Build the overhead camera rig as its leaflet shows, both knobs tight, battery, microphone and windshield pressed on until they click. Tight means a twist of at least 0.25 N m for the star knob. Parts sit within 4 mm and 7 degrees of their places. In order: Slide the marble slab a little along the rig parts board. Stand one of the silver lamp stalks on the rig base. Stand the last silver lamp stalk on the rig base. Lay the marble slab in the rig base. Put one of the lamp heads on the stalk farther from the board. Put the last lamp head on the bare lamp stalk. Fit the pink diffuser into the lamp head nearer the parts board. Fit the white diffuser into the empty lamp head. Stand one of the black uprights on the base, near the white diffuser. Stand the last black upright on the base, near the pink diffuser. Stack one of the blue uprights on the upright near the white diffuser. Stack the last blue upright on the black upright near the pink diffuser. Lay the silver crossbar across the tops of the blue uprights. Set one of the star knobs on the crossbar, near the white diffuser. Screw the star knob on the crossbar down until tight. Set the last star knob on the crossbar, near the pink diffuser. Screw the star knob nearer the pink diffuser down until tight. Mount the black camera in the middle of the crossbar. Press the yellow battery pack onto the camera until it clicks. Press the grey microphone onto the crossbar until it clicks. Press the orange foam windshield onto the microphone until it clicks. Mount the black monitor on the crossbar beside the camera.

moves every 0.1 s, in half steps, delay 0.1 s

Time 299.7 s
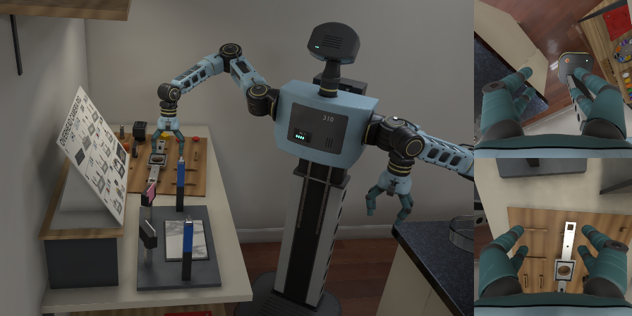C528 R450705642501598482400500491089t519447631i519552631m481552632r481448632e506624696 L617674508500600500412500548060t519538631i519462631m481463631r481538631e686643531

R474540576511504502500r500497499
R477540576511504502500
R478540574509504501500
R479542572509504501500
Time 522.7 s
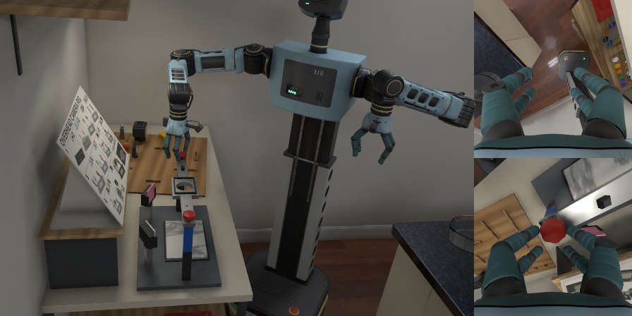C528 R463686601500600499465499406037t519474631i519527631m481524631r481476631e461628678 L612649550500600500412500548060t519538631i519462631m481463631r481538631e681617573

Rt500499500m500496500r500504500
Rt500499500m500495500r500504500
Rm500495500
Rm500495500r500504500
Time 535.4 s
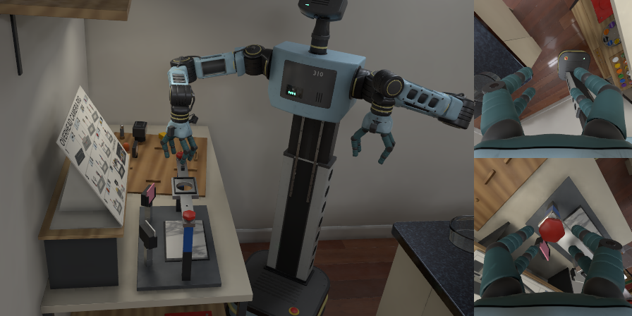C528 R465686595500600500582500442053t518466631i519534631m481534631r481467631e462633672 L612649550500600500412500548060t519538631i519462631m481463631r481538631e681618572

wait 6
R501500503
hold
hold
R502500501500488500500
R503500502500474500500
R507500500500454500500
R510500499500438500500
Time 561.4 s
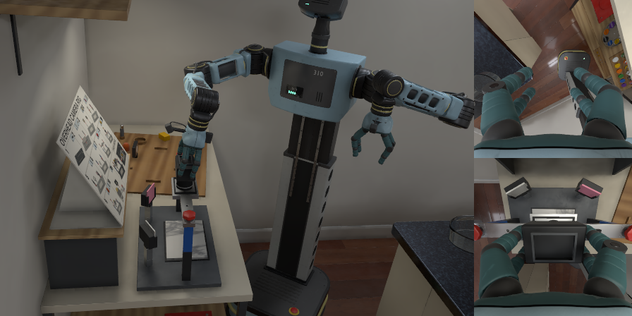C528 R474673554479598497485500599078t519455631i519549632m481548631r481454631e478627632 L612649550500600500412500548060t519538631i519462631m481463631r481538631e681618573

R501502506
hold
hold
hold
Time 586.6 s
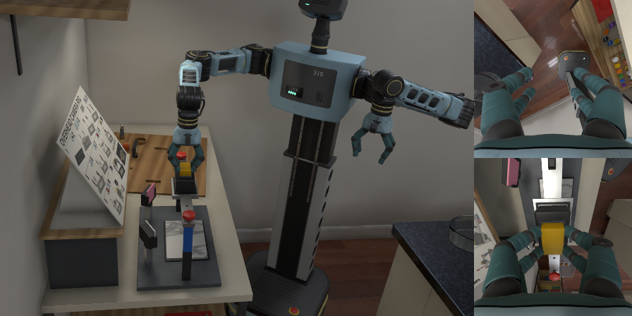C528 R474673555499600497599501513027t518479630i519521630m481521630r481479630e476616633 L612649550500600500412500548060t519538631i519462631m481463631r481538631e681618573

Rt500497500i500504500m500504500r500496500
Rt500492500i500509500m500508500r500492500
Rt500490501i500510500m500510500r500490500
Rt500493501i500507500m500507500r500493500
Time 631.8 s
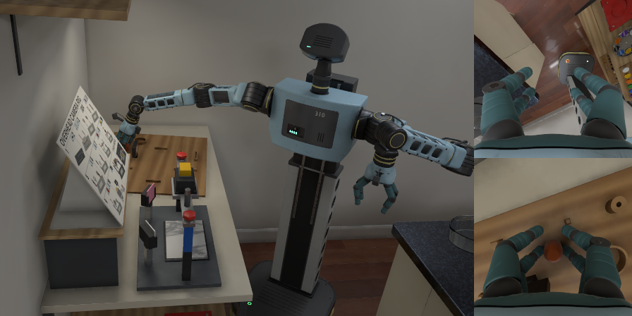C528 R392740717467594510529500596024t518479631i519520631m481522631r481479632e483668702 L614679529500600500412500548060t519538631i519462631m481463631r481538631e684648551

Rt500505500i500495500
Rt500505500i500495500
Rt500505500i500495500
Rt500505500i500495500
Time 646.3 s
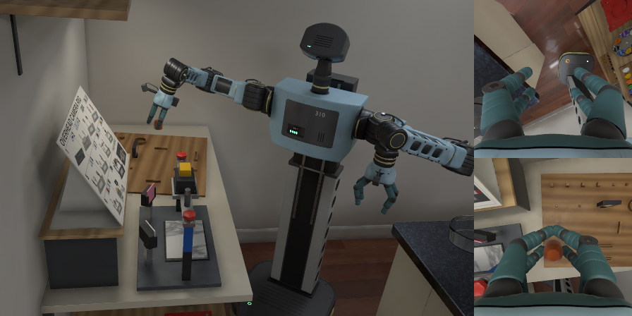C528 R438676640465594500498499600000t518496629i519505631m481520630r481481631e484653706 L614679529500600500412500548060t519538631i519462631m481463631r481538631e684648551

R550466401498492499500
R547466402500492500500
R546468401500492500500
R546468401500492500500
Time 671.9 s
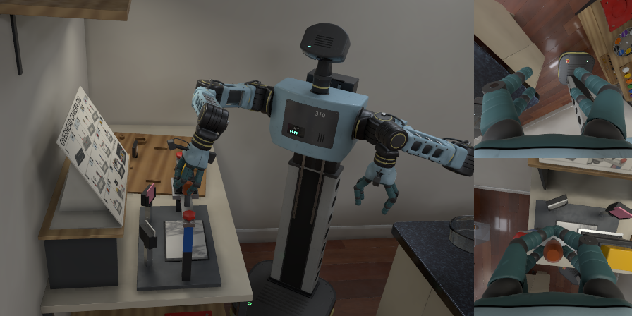C528 R474673526467594491474500596000t518496629i519505631m481520630r481481631e487633607 L615679529500600500412500548060t519538631i519462631m481463631r481538631e684648552

R501482503
R501482503
R499482504
hold
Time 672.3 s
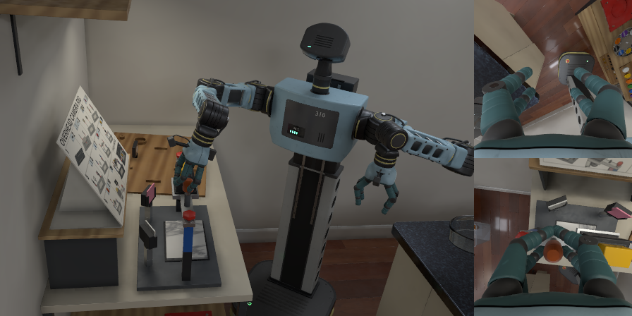C528 R474671526467594491474500596000t518496629i519505631m481520630r481481631e488632607 L615679529500600500412500548060t519538631i519462631m481463631r481538631e684648552

hold
R499500504
R501506503
R501510503
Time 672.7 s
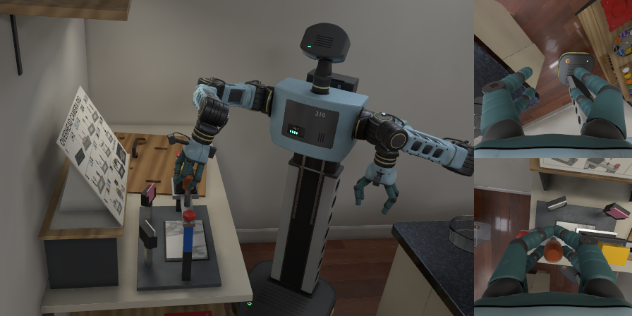C528 R474669526467594491474500596000t518496629i519505631m481520630r481481631e488631607 L615679529500600500412500548060t519538631i519462631m481463631r481538631e684648552

R499512502
R498510503
R499510504
R499512504
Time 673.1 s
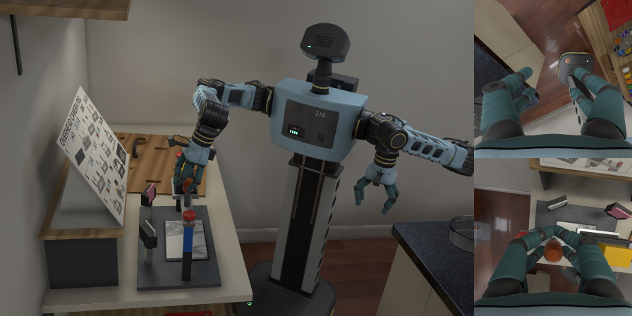C528 R474671526467594491474500596000t518496629i519505631m481520630r481481631e488632607 L615679529500600500412500548060t519538631i519462631m481463631r481538631e684648552

R499512504
R499512504
R499510504
hold
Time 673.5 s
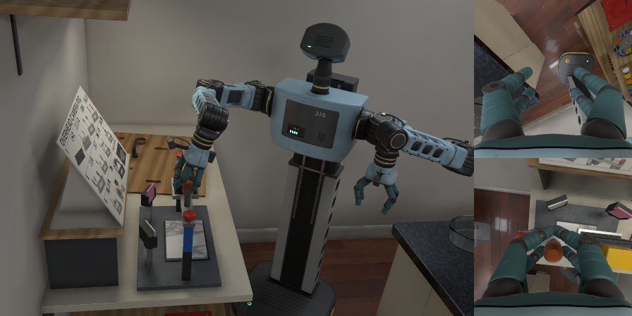C528 R474673526467594491474500596000t518496629i519505631m481520630r481481631e487633607 L615679529500600500412500548060t519538631i519462631m481463631r481538631e684648552

hold
hold
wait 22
R501502503
R501504503
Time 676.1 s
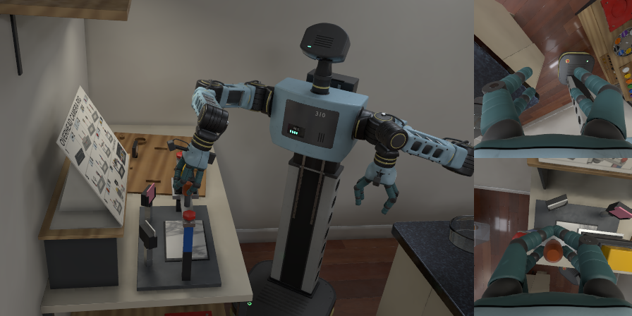C528 R474674526467594491474500596000t518496629i519505631m481520630r481481631e487633607 L615679529500600500412500548060t519538631i519462631m481463631r481538631e684648552

R501506503
R499506504
R499506504
R499508504
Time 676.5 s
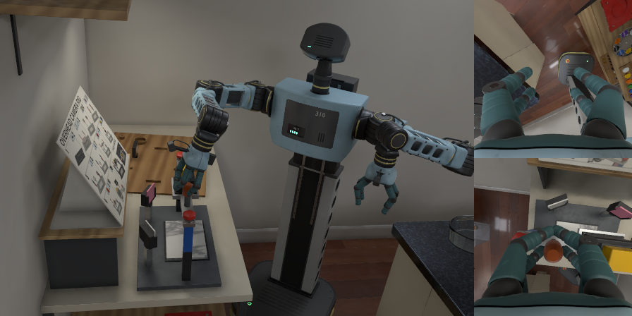C528 R474675526467594491474500596000t518496629i519505631m481520630r481481631e487633607 L615679529500600500412500548060t519538631i519462631m481463631r481538631e684648552

R501508503
R499510502
hold
hold
R498510503
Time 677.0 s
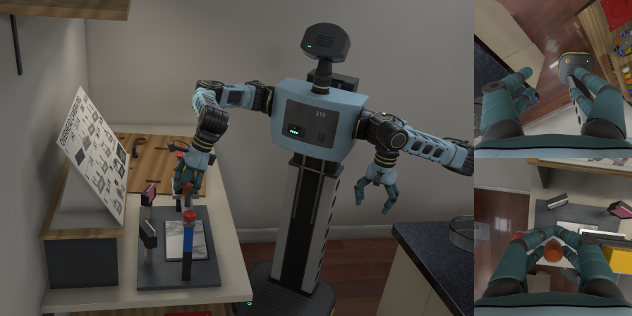C528 R474675526467594491474500596000t518496629i519505631m481520630r481481631e486634607 L615679529500600500412500548060t519538631i519462631m481463631r481538631e684648552

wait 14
R499508502
R499506502
R499504502
R499502502
R498500503
hold
R499498504
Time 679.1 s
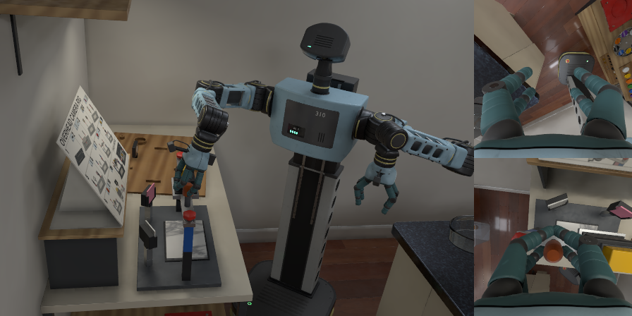C528 R474675526467594491474500596000t518496629i519505631m481520630r481481631e487634607 L615679529500600500412500548060t519538631i519462631m481463631r481538631e684648552

R501496503
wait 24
Ri500460465m500458473r500542472
Rt500516489i500472478m500468483r500532482
R501498503t500492499i500500496m500491496r500509496
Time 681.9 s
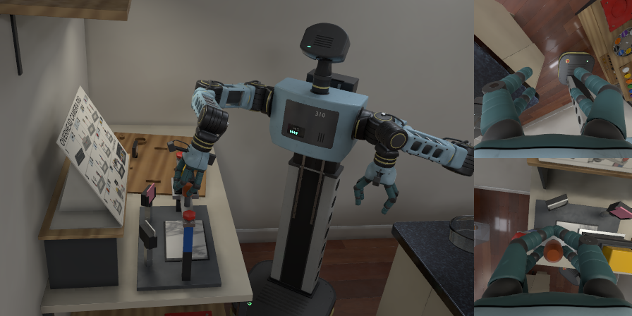C528 R474675526467594491474500596000t518496629i519505631m481520630r481481631e486633607 L615679529500600500412500548060t519538631i519462631m481463631r481538631e684648552

Rt500477501i500523500m500509500r500490500
Rt500475502i500526501m500512501r500487500
Rm500512501r500486500
Rm500507501r500492501
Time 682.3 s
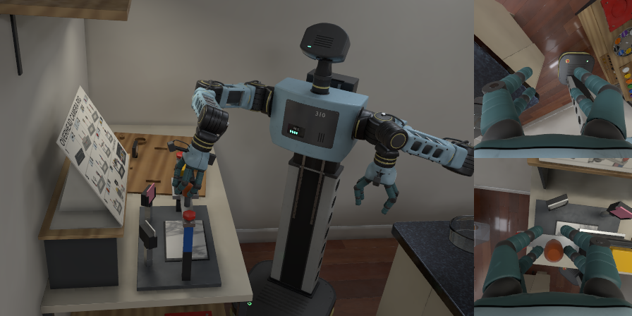C528 R474675526467594491474500596024t518478630i519519630m481525630r481476630e487633607 L615679529500600500412500548060t519538631i519462631m481463631r481538631e684648552

Rm500502500r500497500
hold
Rr500501500
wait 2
R499494504e504490498 L501494503e498494499
R499482504e504476498 L501480503e498482499
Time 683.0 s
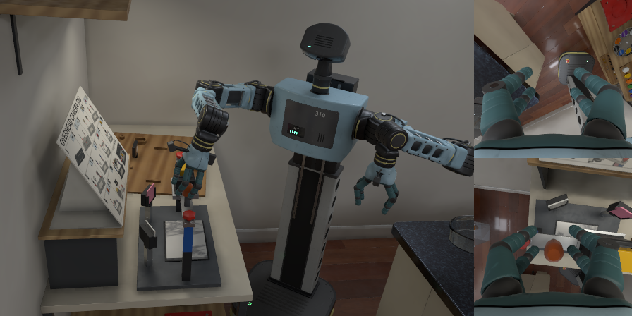C528 R474675526467594491474500596045t518469631i519531631m481531631r481469631e487633607 L615679529500600500412500548060t519538631i519462631m481463631r481538631e684648552

R499462504e504462498 L501462503e497466498
R499446504e505454496 L499446504e494456494
R501442503e505452496 L498442503e494454494
R501444503e505450496 L498444503e496450495
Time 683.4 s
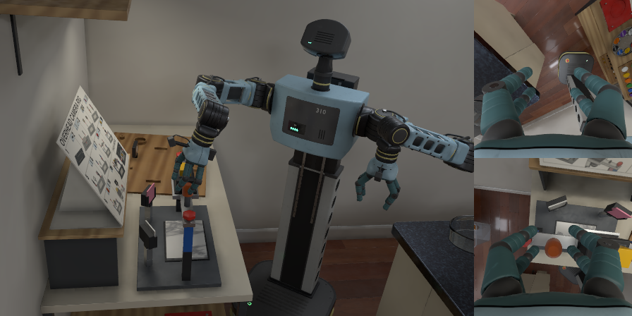C528 R474670526467594491474500596045t518469631i519531631m481531631r481469631e487628608 L615674529500600500412500548060t519538631i519462631m481463631r481538631e684643552

R501454503e502452497 L499452502e498452499
R499470504e499462497 L501468503e502458501
hold
hold
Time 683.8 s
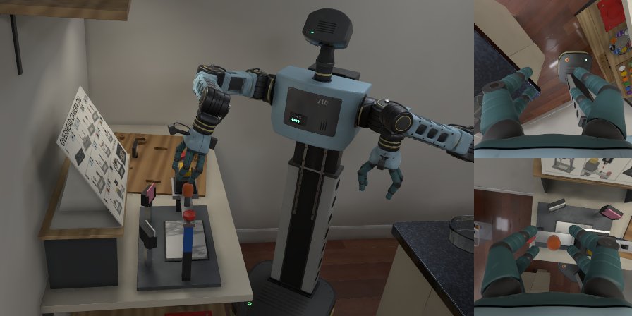C528 R474661526467594491474500596045t518469631i519531631m481531631r481469631e487620607 L615666529500600500412500548060t519538631i519462631m481463631r481538631e684635552

hold
hold
hold
hold
R497498515500502500500
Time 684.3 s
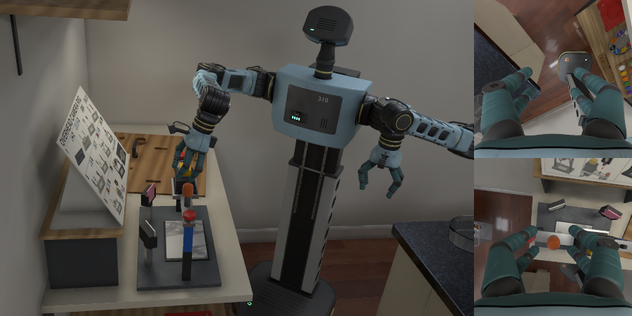C528 R474661526467594491474500596045t518469631i519531631m481531631r481469631e487619608 L615665529500600500412500548060t519538631i519462631m481463631r481538631e684634552

R493498529500504500500
R487498549500508500500
R482500567500510500500
R478500586500514500500
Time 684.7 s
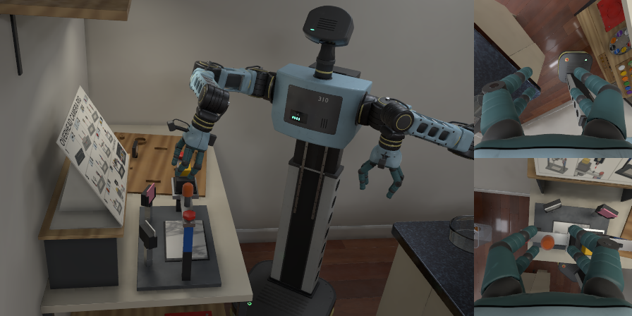C528 R472661531466594492476500597045t518469631i519531631m481531631r481469631e484618610 L615665529500600500412500548060t519538631i519462631m481463631r481538631e684634552

R473500600500516500500
R469500609501520498500
R469500613501520498500
R469500613501520498500
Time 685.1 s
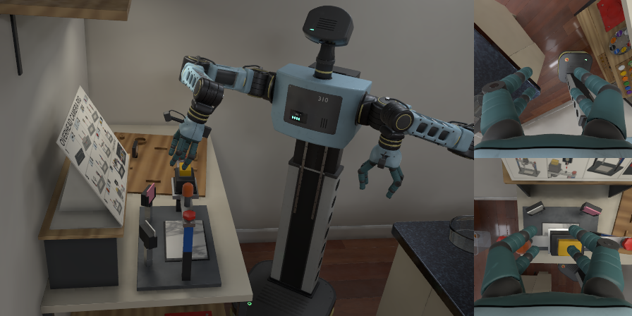C528 R468661547465594494485501599045t518469631i519531631m481531631r481469631e474618623 L615665529500600500412500548060t519538631i519462631m481463631r481538631e684634552

R469500613501520498500
R469504613503520499500
R469508613503522499500t500501500i500499500m500499500r500501500
R467512612504524498500t501500500i500500501
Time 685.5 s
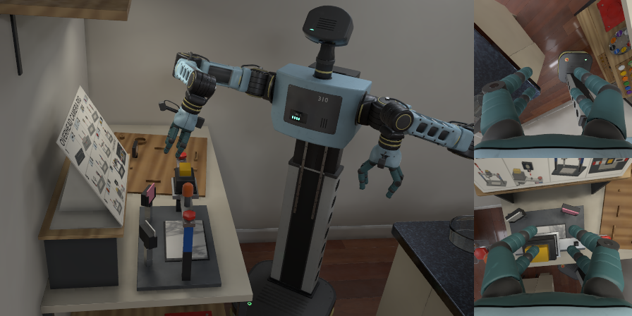C528 R462662566465594498496501600045t518469631i519531631m481531631r481469631e467620639 L615665529500600500412500548060t519538631i519462631m481463631r481538631e684634552

R468516611502528497500t500501500i500499500
R467520610501530496500m500499500r500501500
R467522610501534496500i500499500
R464526610501534496500t500504499i500493499m500493499r500506499
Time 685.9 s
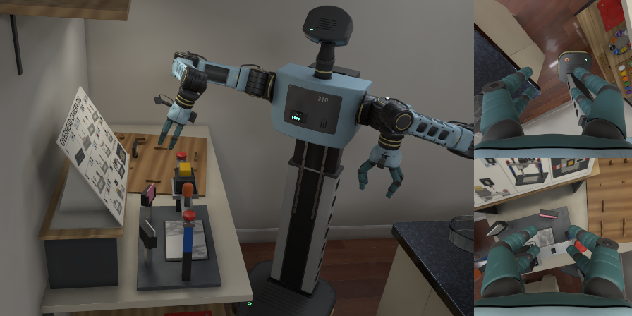C528 R457664582466594502510501600044t519470631i519530631m481531631r481469631e464624655 L615665529500600500412500548060t519538631i519462631m481463631r481538631e684634552

R462530609501536496500t500501500i500499500m500499500r500501500
R462534609501534496500t500505499i500493499m500493499r500507499
R463536607501534496500t500500501i500499500m500499500r500501500
R464536606501534496500i500501500m500501500r500500501
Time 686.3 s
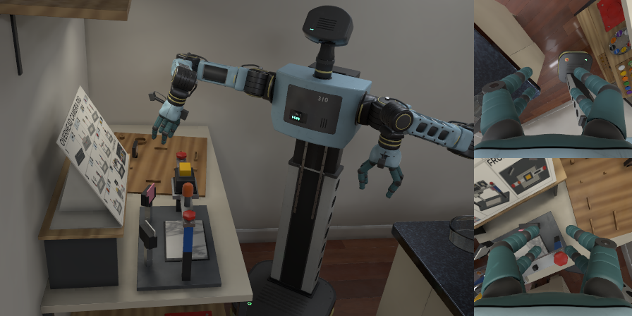C528 R450670602470595509532501595036t519473630i519526631m481526631r481474630e465629671 L615665529500600500412500548060t519538631i519462631m481463631r481538631e684634552

R463534605499534497500t500499501m500502501
R463534605499534497500
R464534603499534497500t500502499i500499500m500499500r500502499
R464536603499534497500t500501500i500500501m500499500r500501500
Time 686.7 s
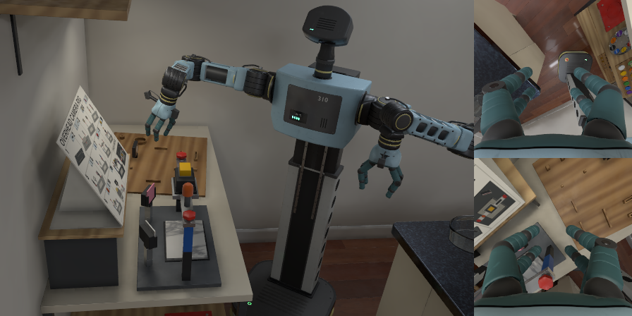C528 R443676619475596513550501587038t519473631i519527631m481528631r481472631e469634685 L615665529500600500412500548060t519538631i519462631m481463631r481538631e684634552

R462536602499534497500r500501500e538526558
R464536603499534497500i500499500m500499500
R462536602498534496500i500499500
R464536603498536496500
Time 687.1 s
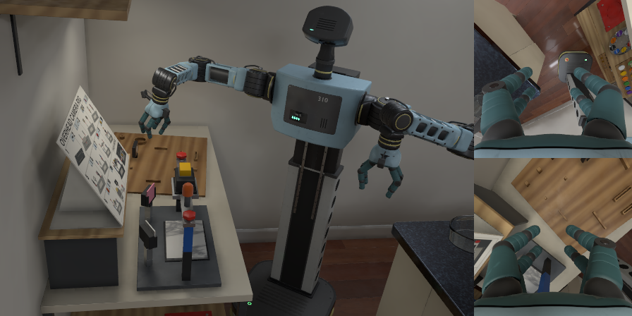C528 R436683637480596517566501575037t519474631i519527631m481527631r481474631e475639696 L615665529500600500412500548060t519538631i519462631m481463631r481538631e684634552

R462538602497538498500 L502500501
R461538604498538499500e535516535
R459538602497538501500
R460538601497538501500
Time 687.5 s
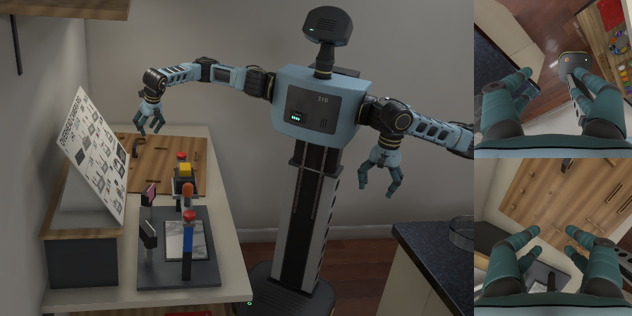C528 R429689654486597519581500559036t519474631i519526631m481526631r481474631e482641704 L614665529500600500412500548060t519538631i519462631m481463631r481538631e684634551

R460540601497538501500
R459540600497538498500e516510513
R459540600497538498500
R457540599496540499500
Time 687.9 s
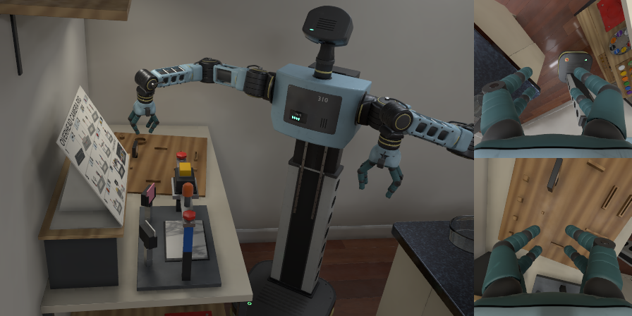C528 R422696670491598519592500539036t519474631i519526631m481526631r481474631e486643708 L614665529500600500412500548060t519538631i519462631m481463631r481538631e684634551

R459540600497540501500
R459538600497538501500e496506495
R462542599497538501500
R466550588497532501500
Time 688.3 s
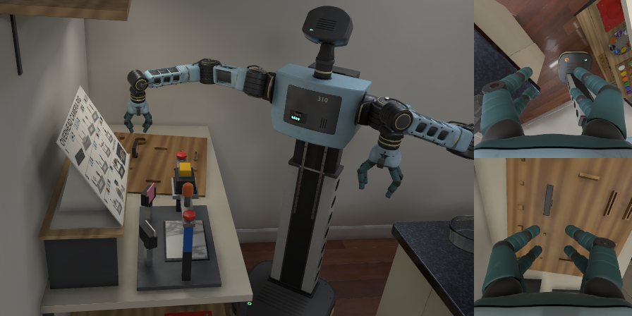C528 R415703687497598518598500517036t519474631i519526631m481526631r481474631e486644708 L614665529500600500412500548060t519538631i519462631m481463631r481538631e684634551

R471562574499526502500
R481568552499516502500
R486566532
R494556517e488510485
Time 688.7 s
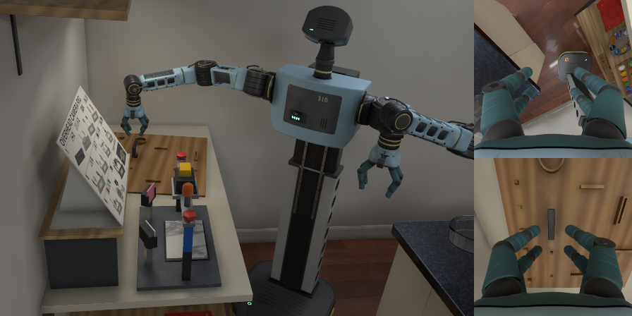C528 R410714699501599517600499502036t519474631i519526631m481526631r481474631e483644705 L614665529500600500412500548060t519538631i519462631m481463631r481538631e684634551

R496542509
R499524504
hold
R503502499502500501500
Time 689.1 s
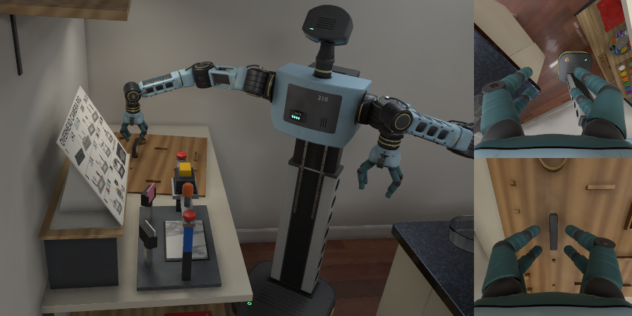C528 R409721701500599517600499502036t519474631i519526631m481526631r481474631e481646702 L614665529500600500412500548060t519538631i519462631m481463631r481538631e684634552

R503498499
hold
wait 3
R506498499
hold
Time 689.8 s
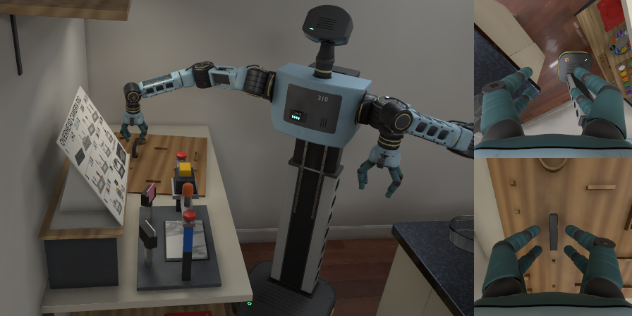C528 R409722700500598518600500502036t519474631i519526631m481526631r481474631e481646702 L614665529500600500412500548060t519538631i519462631m481463631r481538631e684634552

hold
hold
R502508501
R503520502
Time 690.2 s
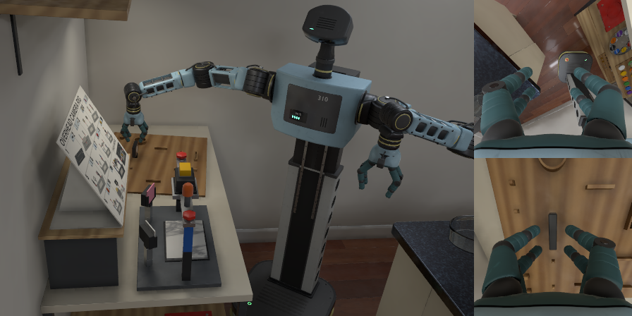C528 R409722700500598518600500502036t519474631i519526631m481526631r481474631e482646703 L614665529500600500412500548060t519538631i519462631m481463631r481538631e684634552

R502532504500498500500
R502538504t500501500r500501500
R502540504
R502536501i500499500
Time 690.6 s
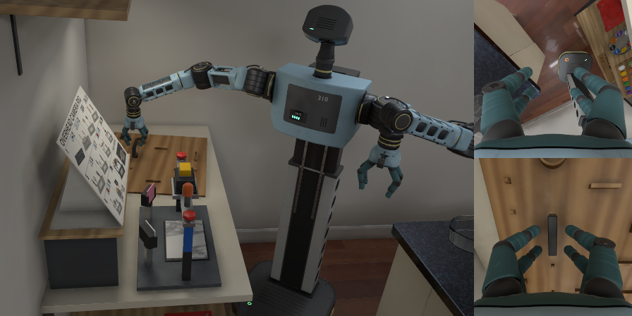C528 R409727701500598518600499503036t519474631i519526631m481526631r481474631e480646701 L614665529500600500412500548060t519538631i519462631m481463631r481538631e684634552

R503532502t500506498i500492498m500492498r500508498e494512491
R502526501t500504500i500496500m500496500r500504500
R502524501t500509498i500488497m500488497r500512497
R502520501t500499500i500500501m500500501r500500501
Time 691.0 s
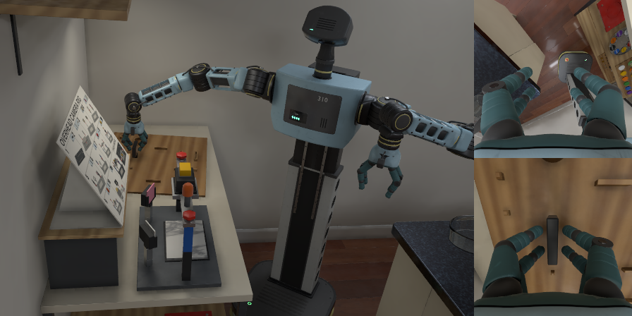C528 R409733701500598518600500503026t519478631i519521630m481522630r481479630e479647699 L614665529500600500412500548060t519538631i519462631m481463631r481538631e684634551

R502514501t500499501i500502501
Rt500497501
hold
hold
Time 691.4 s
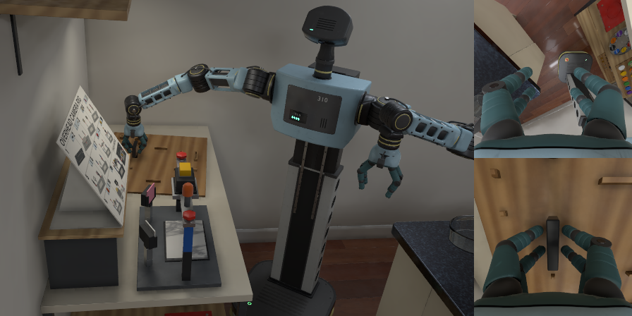C528 R409735701500598518600500503027t519478631i519522631m481522631r481479631e478648698 L614665529500600500412500548060t519538631i519462631m481463631r481538631e684634551

Rt500501500i500499500m500499500r500501500
Rt500505499i500492498m500492498r500508498
Rt500505500i500495500m500495500r500505500
Rt500505500i500495500m500495500r500505500
Rt500504501i500497501m500497501r500504501
Rt500504500i500496500m500496500r500504500
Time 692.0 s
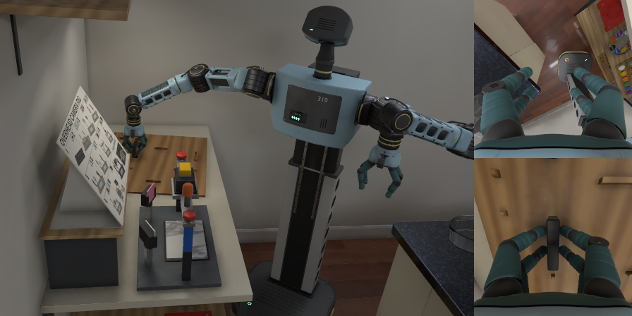C528 R409735701500598518600500503017t519483631i519517631m481517631r481484631e478648698 L614665529500600500412500548060t519538631i519462631m481463631r481538631e684634551

Rt500505500i500495500m500495500r500505500
Rt500505498i500492497m500492497r500509497
Rt500517492i500475487m500475487r500526486
Rt500527484i500461473m500461473r500539472
Rt500529482i500458468m500458468r500542467
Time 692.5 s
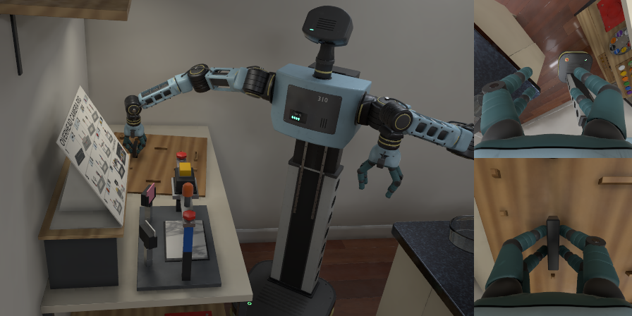C528 R409735701500598518600500503011t519487631i519514631m481514631r481487631e478648698 L614665529500600500412500548060t519538631i519462631m481463631r481538631e684634551

hold
Rt500527483
hold
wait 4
R502490501
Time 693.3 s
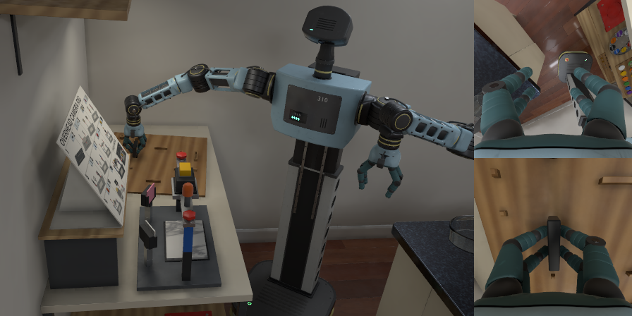C528 R409736701500598518600500503009t519488630i519513631m481513631r481488630e478648698 L614665529500600500412500548060t519538631i519462631m481463631r481538631e684634551

R502482501
R502476501
R504474501
R504472501
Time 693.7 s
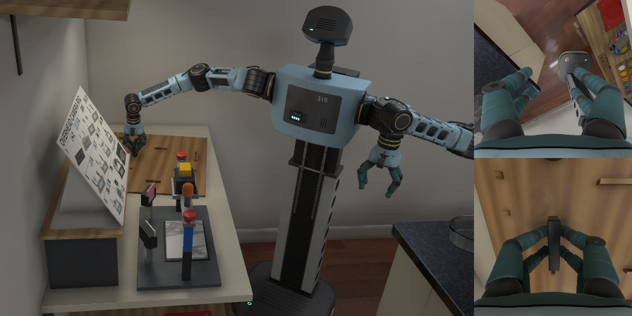C528 R409733701500598518600500503009t519488630i519513631m481513631r481488630e478647699 L614665529500600500412500548060t519538631i519462631m481463631r481538631e684634551

R506468499
R505458496
R506450494
R506444494
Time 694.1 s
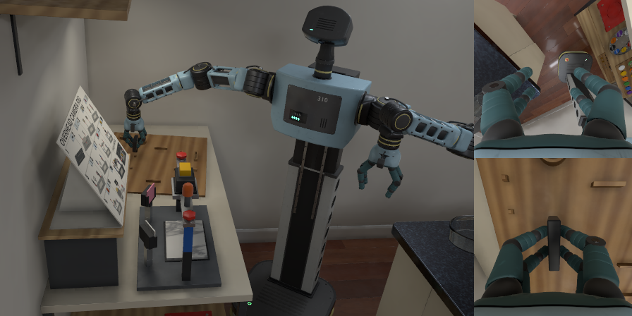C528 R409728700500598518600500503009t519488630i519513631m481513631r481488630e480646701 L614665529500600500412500548060t519538631i519462631m481463631r481538631e684634551

R506444494
R505450496
R505462496t500526484i500458467m500458467r500540469
R504476498
